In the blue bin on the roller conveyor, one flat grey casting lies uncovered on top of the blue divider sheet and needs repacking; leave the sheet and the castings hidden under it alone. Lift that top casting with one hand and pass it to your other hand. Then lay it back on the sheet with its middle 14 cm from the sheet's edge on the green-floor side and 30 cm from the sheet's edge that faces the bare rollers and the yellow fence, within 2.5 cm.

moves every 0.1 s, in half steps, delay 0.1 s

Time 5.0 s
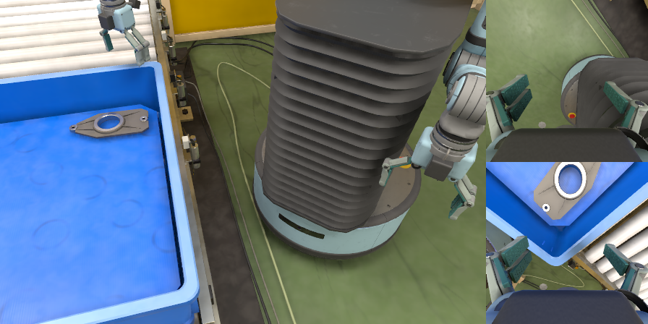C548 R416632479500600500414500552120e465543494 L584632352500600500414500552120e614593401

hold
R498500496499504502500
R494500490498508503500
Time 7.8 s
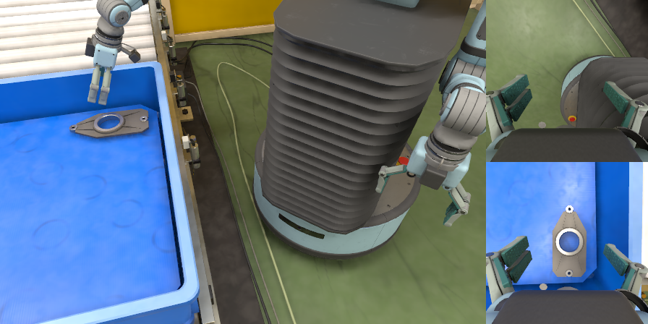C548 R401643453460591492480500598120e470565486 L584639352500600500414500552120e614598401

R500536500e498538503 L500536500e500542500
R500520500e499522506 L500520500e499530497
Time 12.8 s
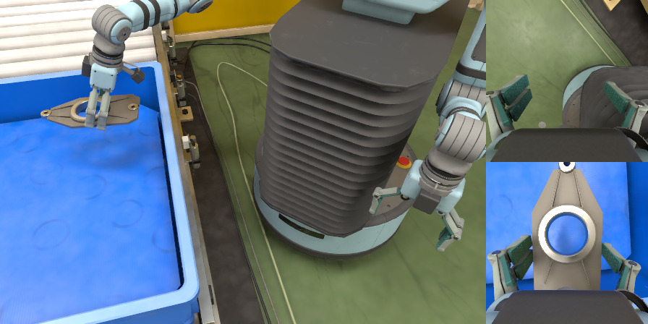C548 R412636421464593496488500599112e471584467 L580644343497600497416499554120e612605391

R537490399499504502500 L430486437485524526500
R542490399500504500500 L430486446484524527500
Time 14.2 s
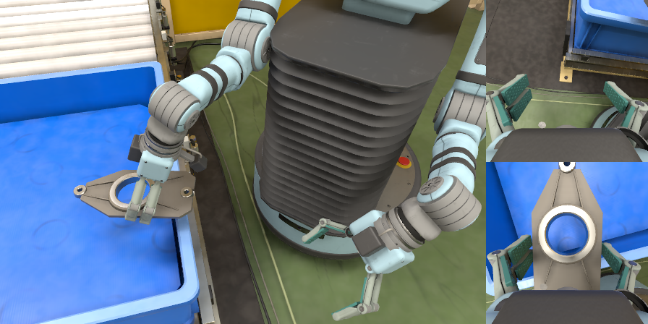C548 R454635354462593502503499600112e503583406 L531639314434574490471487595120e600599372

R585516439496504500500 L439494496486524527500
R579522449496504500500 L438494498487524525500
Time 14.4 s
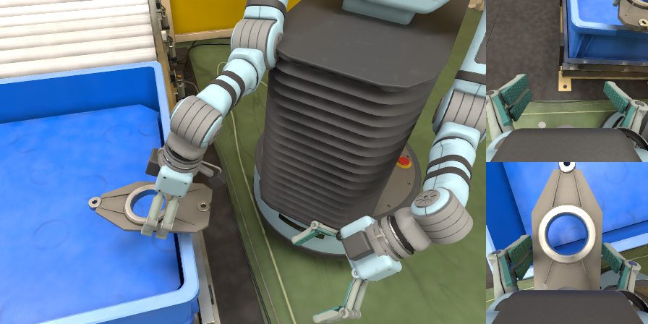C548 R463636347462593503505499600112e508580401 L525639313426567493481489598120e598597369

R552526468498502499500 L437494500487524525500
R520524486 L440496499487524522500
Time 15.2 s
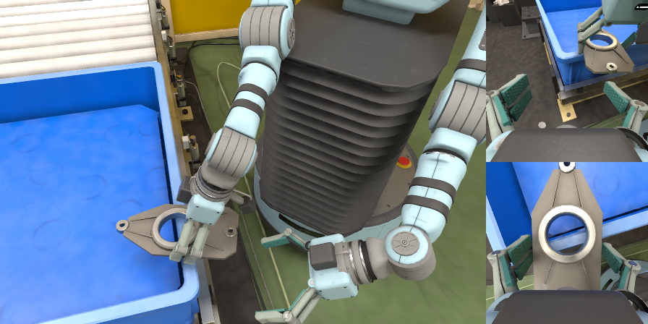C548 R474643340463593502506500600112e510571394 L508638312413549506506500600120e587585356

hold
R502500501500500500514
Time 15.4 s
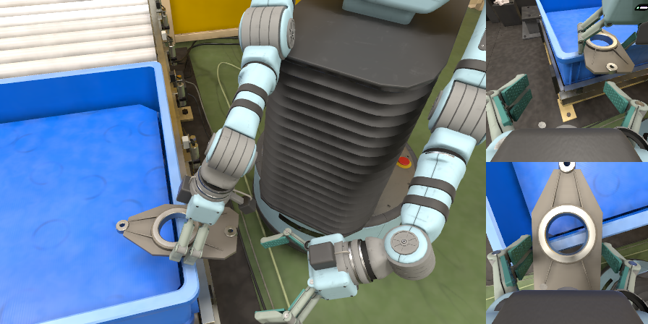C548 R474643340463593502506500600112e510571394 L508638312413549506506500600120e587585356

hold
hold
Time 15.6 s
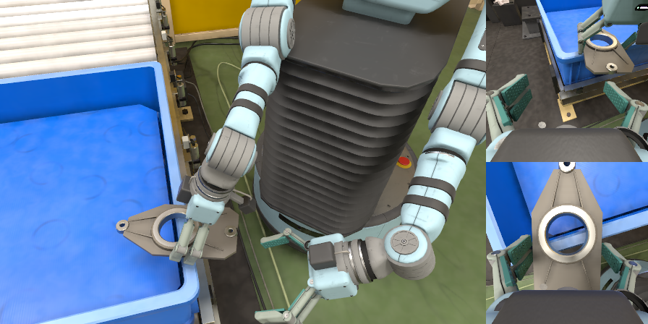C548 R474643340463593502506500600115e510572394 L508638313413549505506500600120e587585356

hold
hold
hold
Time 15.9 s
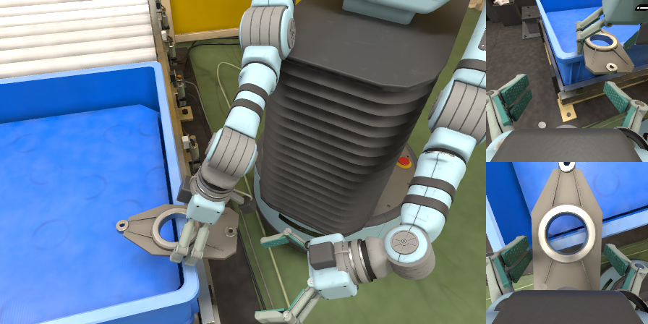C548 R474643340463593502506500600120e510572394 L508638313413549505506500600120e587585356

R500488500
R498474499
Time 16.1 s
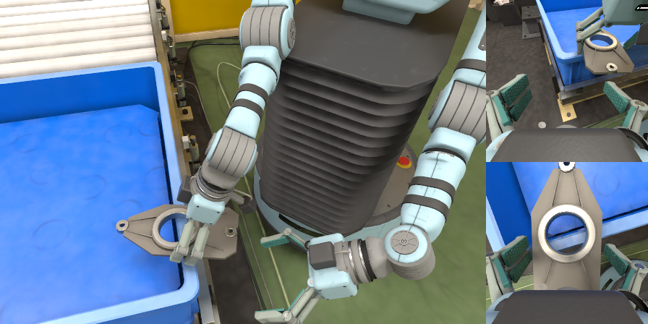C548 R474643340463593502506500600120e510572394 L508638313413549505506500600120e587585356

R494450499
R487430502503498499500
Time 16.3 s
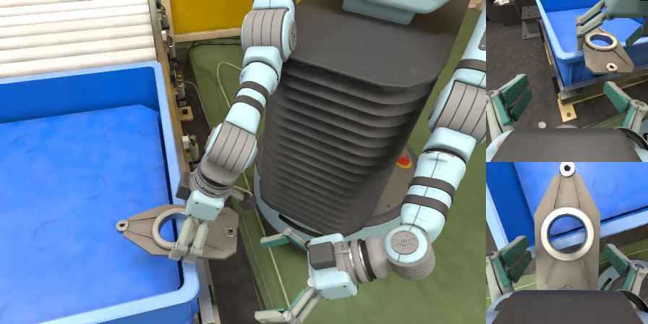C548 R474639340463593502506500600120e511573395 L508638313413549506506500600120e587585356

R474422501507494497500
R462424501509492496500
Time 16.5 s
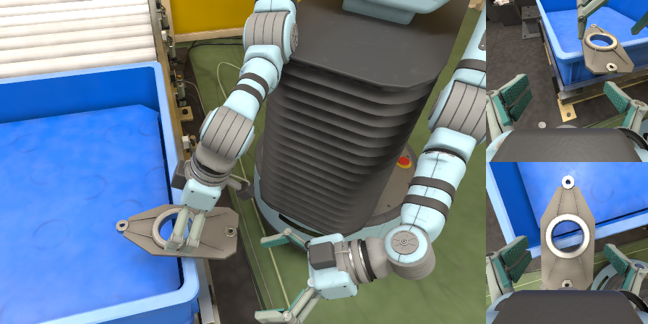C548 R472631340464593502505500600120e512575396 L508638313413549506506500600120e587585356

R463442499509494496500
R472460500509490496500
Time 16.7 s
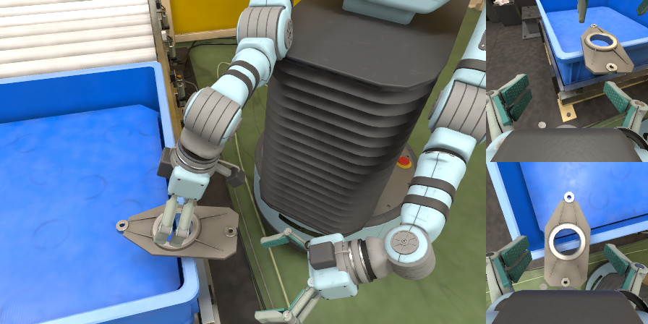C548 R469626339465594503502497600120e509572394 L508638313413549506506500600120e587585356

R484480500519456495500
R496492500531418495500
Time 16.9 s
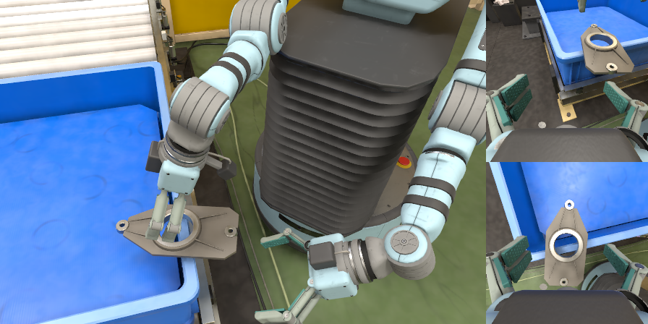C548 R466621339466594505496493600120e506568393 L508638313413549505506500600120e587585356

R500498500536398494500
R500498500536396494500
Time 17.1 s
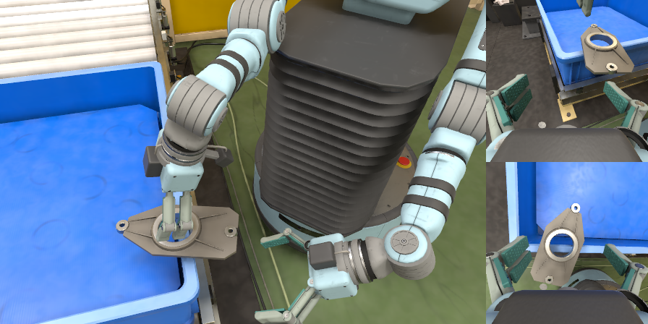C548 R466621339466594505462481591120e505567393 L508638313413549505506500600120e587585356

R499500502536396494500 L490498508501500503500
R500500500538396495500 L476496516500500504500
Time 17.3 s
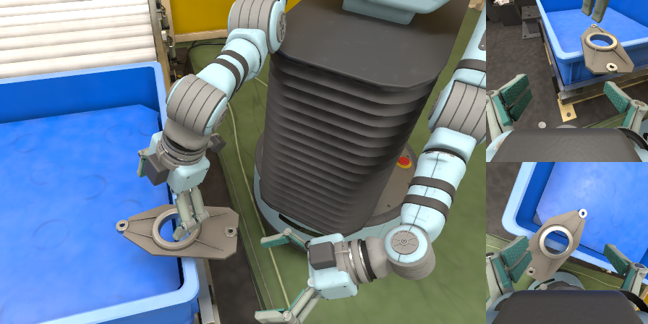C548 R465620339467594505431472567120e505567393 L508638313413549505506500600120e587585356

R500500500538398495500 L461492530500500507500
R500500500536396494500 L447488543501500510500
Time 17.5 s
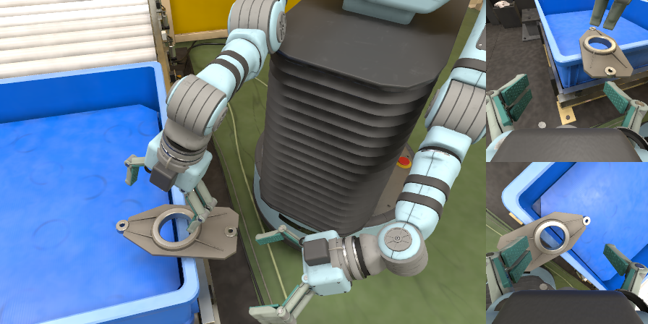C548 R465621339466594505412466532120e505567393 L505637315412547505506500600120e586585357

R499500502536396494500 L440488550502500513500
R499500502536398494500 L440488550501500514500
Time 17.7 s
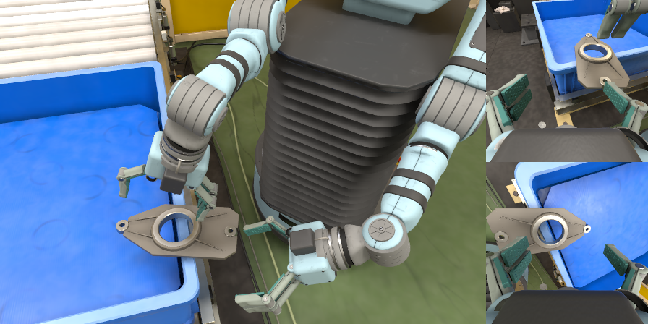C548 R465621339467594505406467493120e505567393 L498636320410543506506500600120e583586360

R500500500536398494500 L441490551501500514500
R500498500538396495500 L443490557502500513500
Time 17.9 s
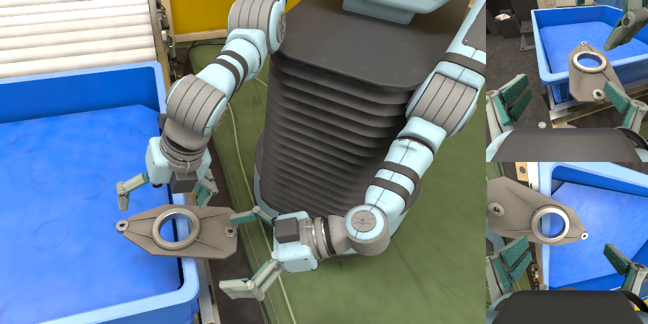C548 R465621339467594505415473454120e505568393 L492635325408539506506500600120e580586362

R500498500536398494500 L447492557502500513500
R502500501534402494500 L453496558501500514500
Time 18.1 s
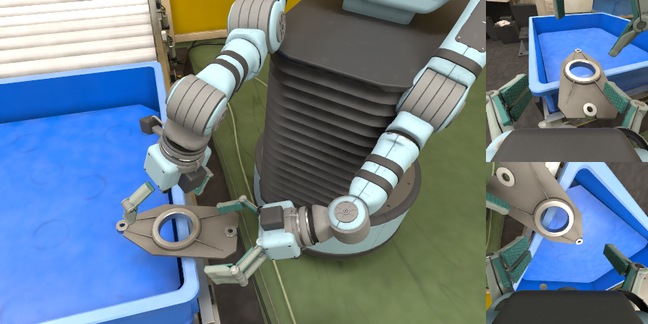C548 R465620339466594506438482423120e505567393 L486634330406535506506499600120e577586365

R500500500526424495500 L467502548500500512500
R500500500518450497500 L483506532
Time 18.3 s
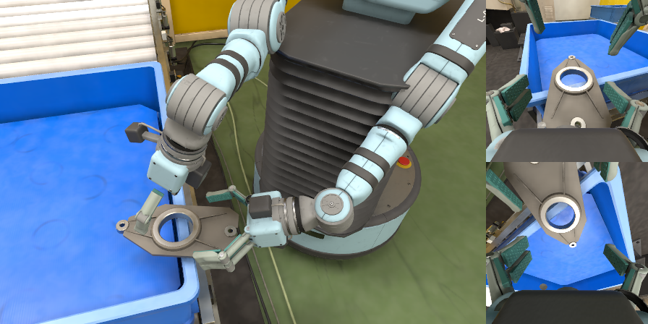C548 R465620339466594505468494405120e505568393 L481634336405530506506500600120e574585368

R500500500510474499500 L492504516501502503500
hold
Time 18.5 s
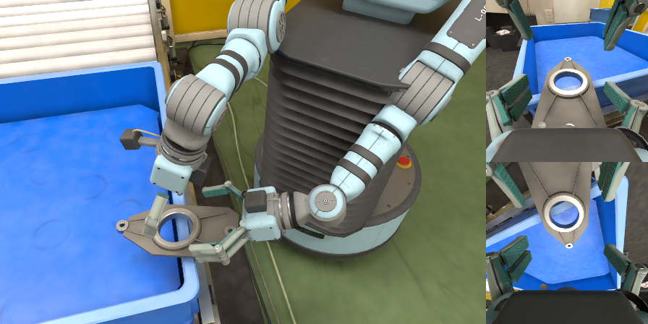C548 R465621339467594505483500401120e505567393 L480634339404528506506500600120e573585369

hold
hold
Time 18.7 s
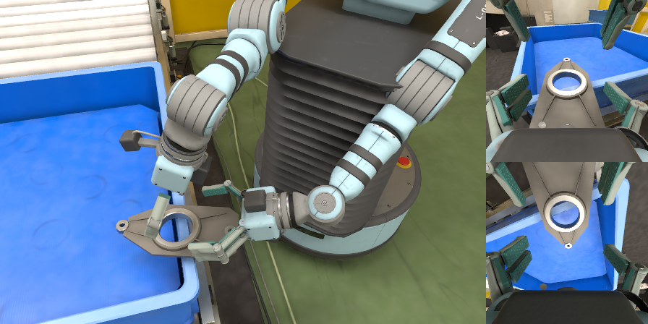C548 R465621339466594505485500401120e505567393 L479634339404528506507500600120e572584368

hold
L504506500499498497500
L506512501499498495500
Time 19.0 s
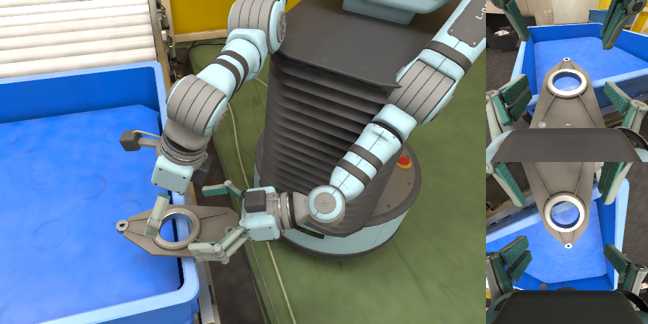C548 R465621339466594505484500401120e505567393 L480634339404528507507500600120e572584368

L507522500498500487500
L509532501500500481500
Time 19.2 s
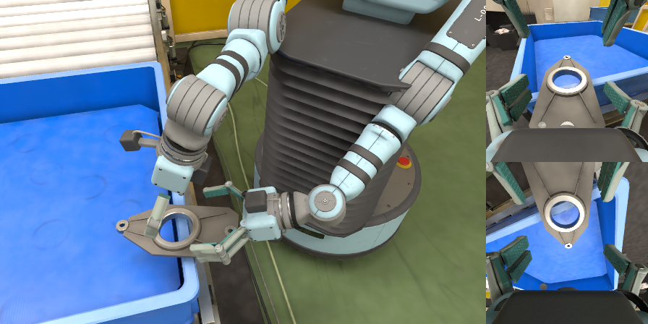C548 R465621339466594505484500401120e505567393 L480636339405530506506500600120e573585369

L510536499498500476500
L509536501497500477500
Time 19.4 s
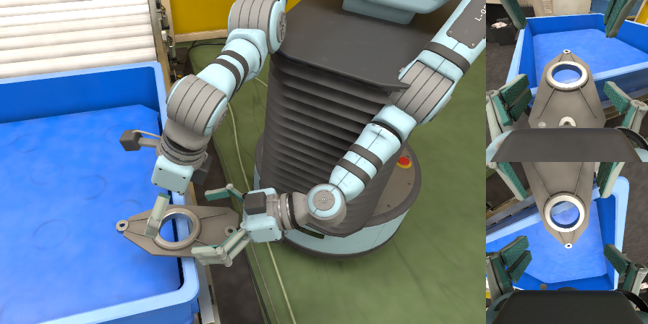C548 R465621339466594505484500401120e505567393 L481638339406534506506500600120e572585369

L505528499499500483500
L503520499498500487500
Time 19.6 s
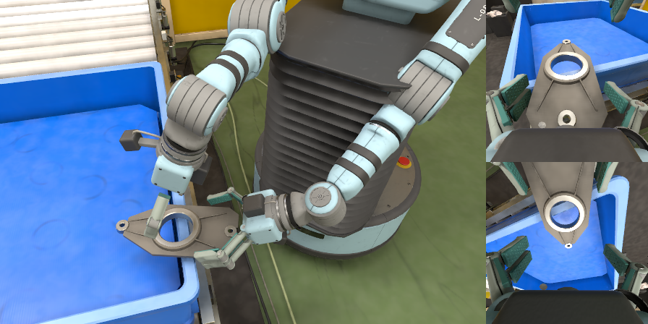C548 R465621339466594505484500401120e505567393 L482642339410543506506500600120e572585369

L501508498
L500502500500500496500
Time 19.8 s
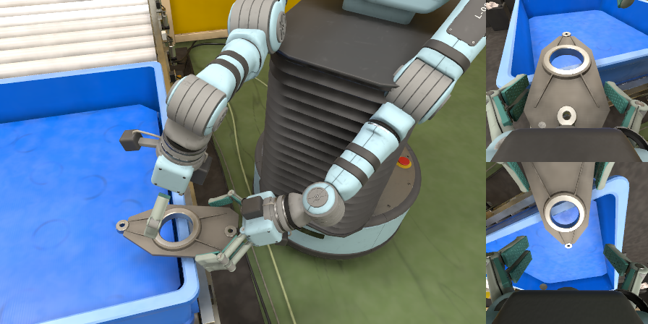C548 R465621339466594505484500401120e505567393 L483645339412547506506500600120e571583368

hold
L500500500
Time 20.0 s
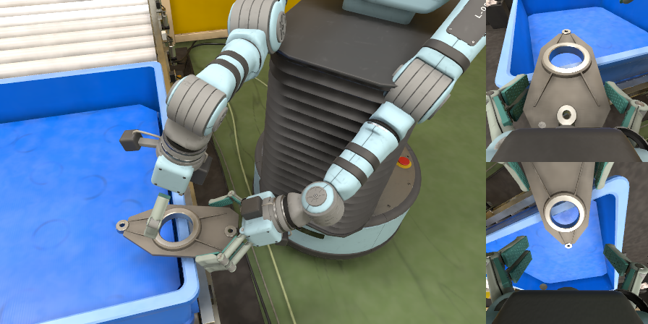C548 R465621339466594505484500401120e505567393 L483645339413548506506500600120e571583368

L500500500500500500464
hold
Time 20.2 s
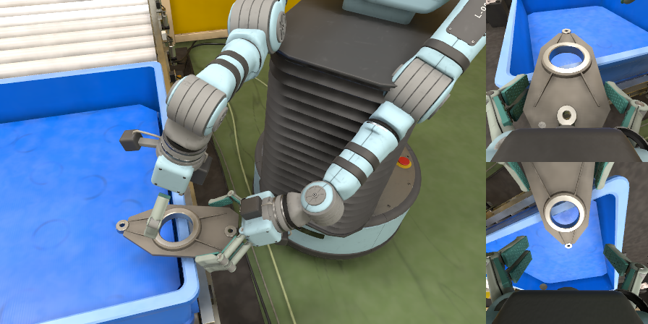C548 R465621339466594505484500401120e505567393 L483645339413549506506500600120e571583368

hold
hold
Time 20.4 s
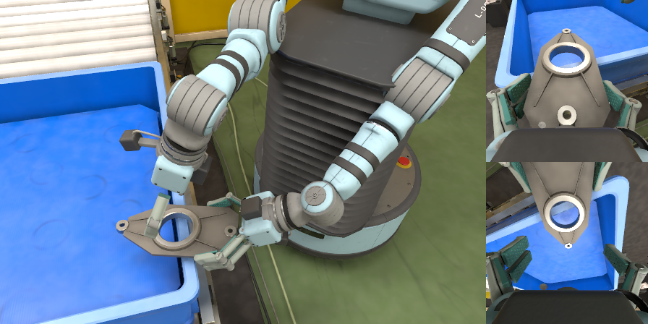C548 R465621339466594505484500401120e505567393 L483645339413549506506500600112e571583368

hold
hold
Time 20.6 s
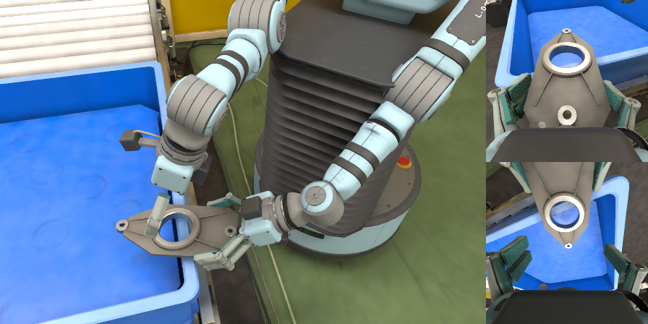C548 R465621339466594505484500401120e505567393 L483645339413549506506500600112e571583368

L500494496
L498484492
L497470486501502503500
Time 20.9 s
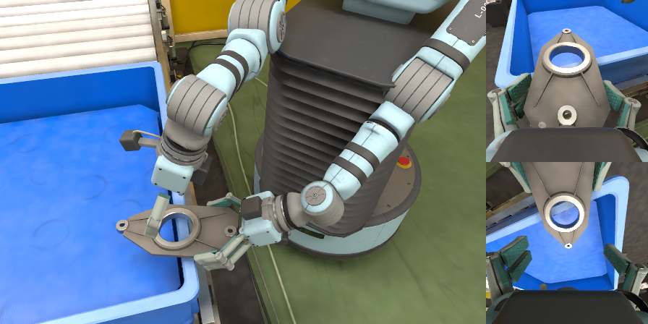C548 R465621339466594505484500401120e505567393 L483645339413549506506500600112e571583368

L495458485500504504500
L490454489500508504500
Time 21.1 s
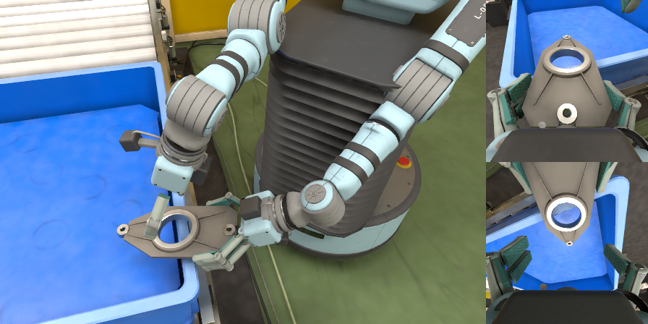C548 R465621339466594505484500401120e505567393 L482642338413549507507499600112e571584368

L486456496499510502500
L486466503499510502500
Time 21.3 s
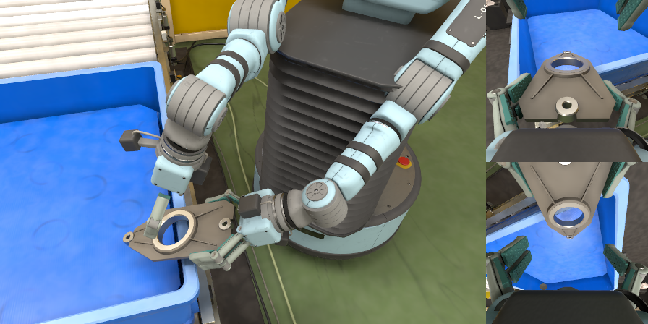C548 R465621339466594505484500401120e505567393 L482639337413549508509499600112e571583368

L490472506497508501500
L495484504
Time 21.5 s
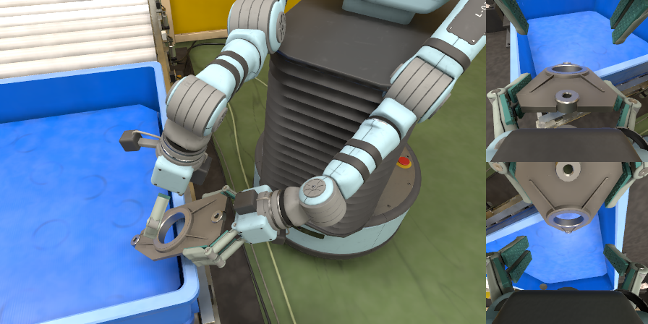C548 R465621339466594505484500401120e505567393 L480634336414549512514500599112e570582367

hold
hold
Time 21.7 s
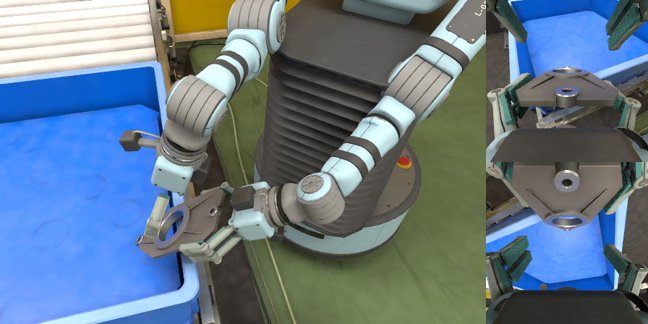C548 R465621339466594505484500401120e505567393 L479633337414549513516500599112e570581367

L502498501501502503500
hold
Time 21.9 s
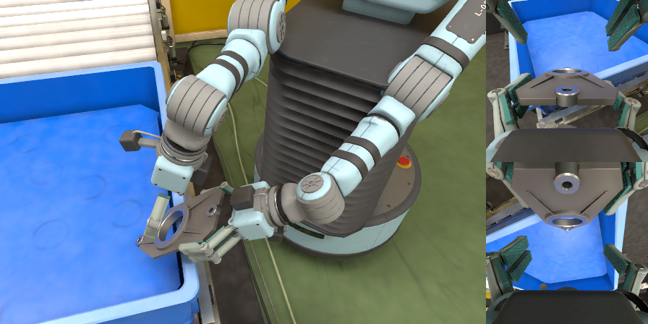C548 R465621339466594505484500401120e505567393 L479633337414549513515500599112e570581367

hold
hold
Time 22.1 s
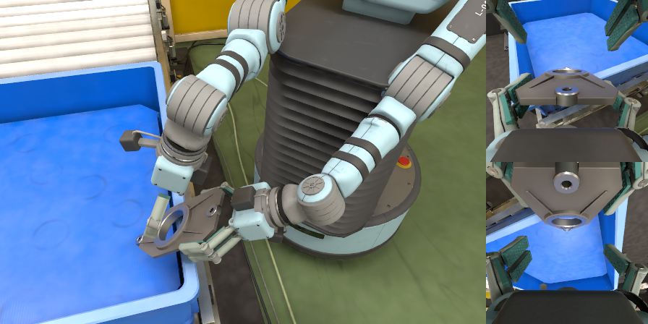C548 R465621339466594505484500401120e505567393 L479633337413548514516500599111e570581367

R495486504498500499500 L500498500500500500500
R487472511499502495500 L500496500
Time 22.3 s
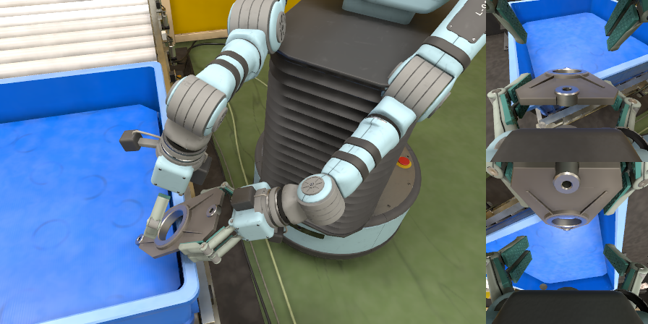C548 R465621339466594505484500401120e505567393 L479633337414548514516500599111e570581367

R479458520495506485500 L498492496
R473448526491510476500 L494484494
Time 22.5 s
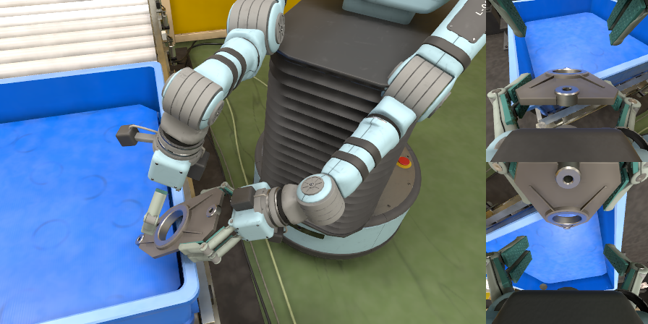C548 R464618340468595505484499401120e504568393 L479633337414549514516500599111e569581367

R472448527491510469500 L490472489
R476456525490512466500 L487464487
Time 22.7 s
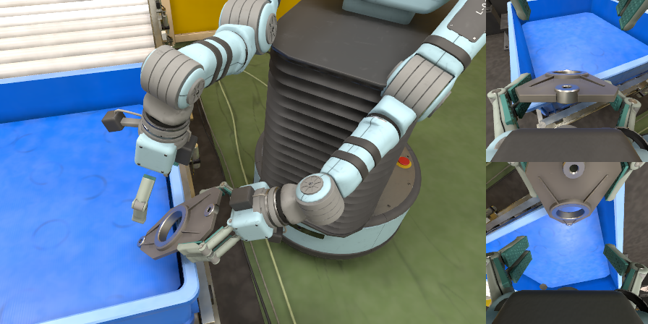C548 R462613342475597502480497402120e500568395 L479631336414549514516500599112e569580366

R482462522488512465500 L484460488
R485464521488512465500 L486458489
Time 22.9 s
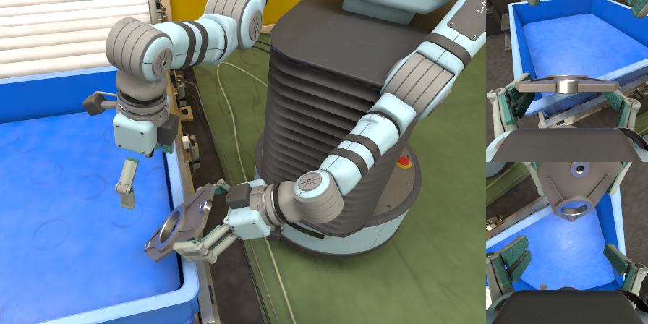C548 R459608345487599500476497403120e494566396 L477628335414549514516500599112e568579365

R485468521490512466500 L485458491499502502500
R487468522488512465500 L485456491
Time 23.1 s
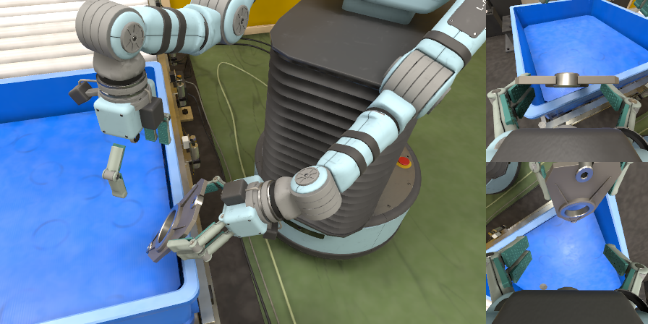C548 R457605347499600496472495404120e488564399 L475624334414549514516500599112e567577365

R488468521488512465500 L484458492
R489470522488512465500 L485456494499502502500
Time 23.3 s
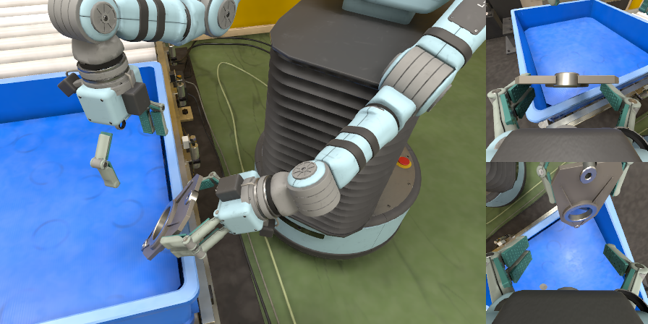C548 R456602349510599492467496406120e483562401 L474620333414549515517500599112e566575363

R492470521488512465500 L486458496
R492470521486512466500 L486456496500504500500
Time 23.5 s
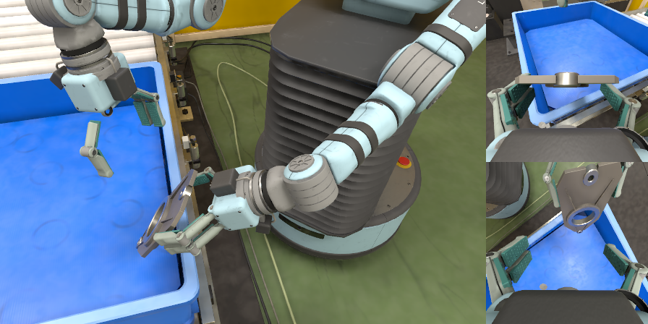C548 R454599351522597487462496407120e478560404 L472616332414549515518500598111e565573363

R493470524486512466500 L486456496
R493472524487512467500 L488456497500504500500
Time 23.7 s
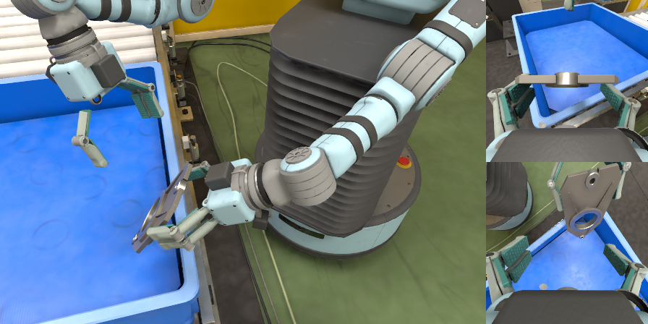C548 R454595353533593482458497409120e473558407 L471612332415550516519500598111e564570362

R496478519490508473500 L489454498500504500500
R498486511494506483500 L491456499500504500500
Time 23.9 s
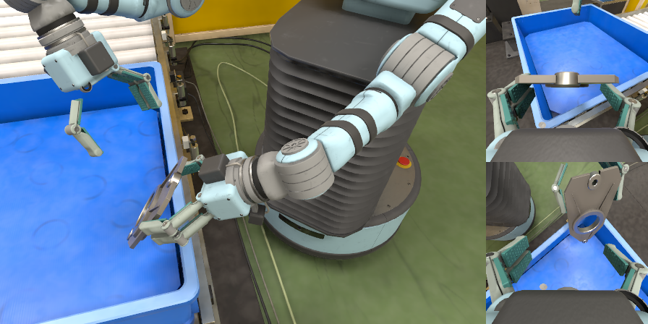C548 R453593355542587476454498411120e470557410 L469607332415550518520500598111e562568361

R499492506496504491500 L495466501
L497476501499502502500
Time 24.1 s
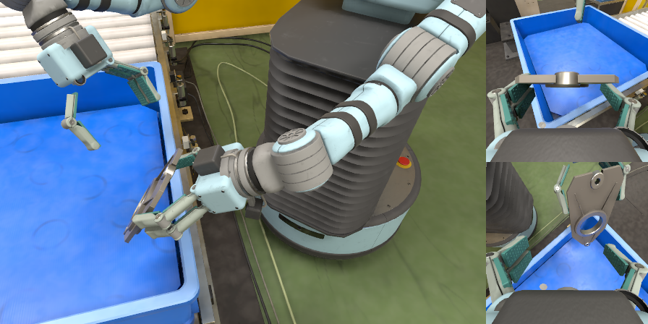C548 R452591357548584473451499413120e468556412 L468603331416551519522500598111e561565360

R502498501 L499486502
hold
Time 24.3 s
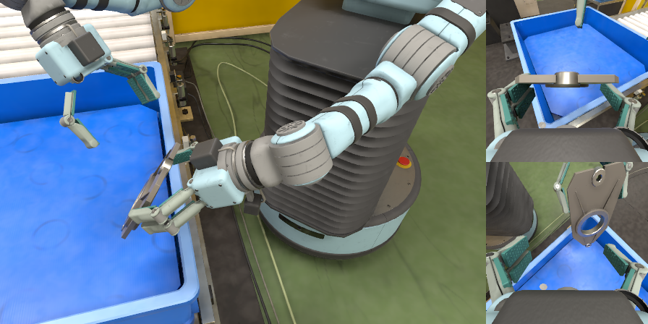C548 R452591357549583472451499413120e468556413 L468601332416551519522500597111e561565360

hold
hold
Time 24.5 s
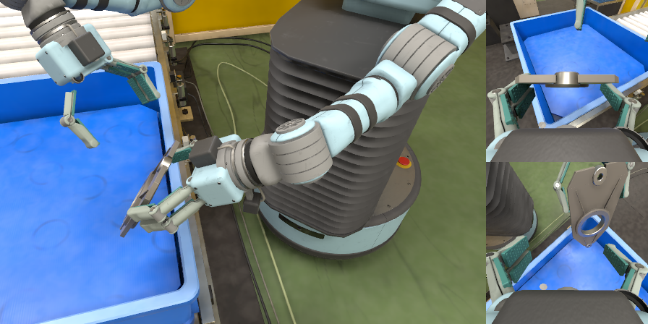C548 R452591357549583472451500413120e468556413 L468600332416551519523500597111e561565360

L501498498500500500500
hold
L500496500
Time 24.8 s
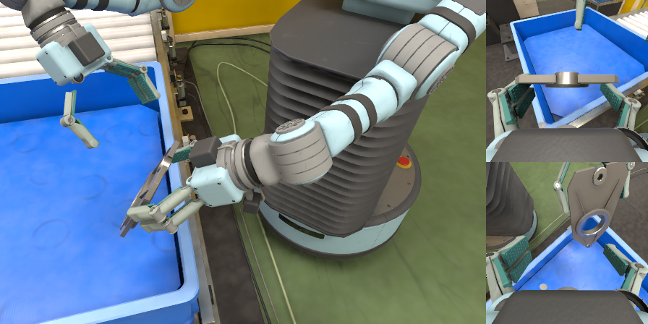C548 R452591357549583472451500413120e468556413 L468600331416551519523500597111e561564360

hold
hold
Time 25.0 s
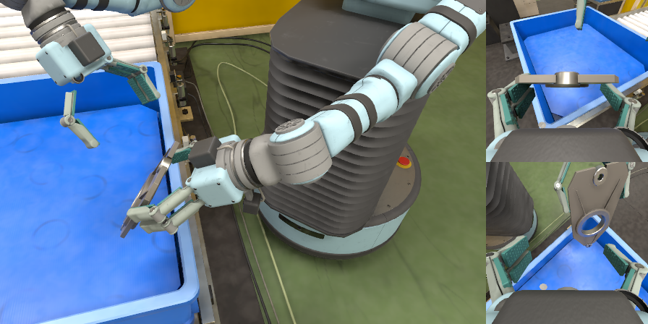C548 R452591357549583472451500413120e468556413 L468600331417552519523500597111e561564360

hold
R499496502499500495500 L502492504500504500500
R501496503494502490500 L504488509500508500500
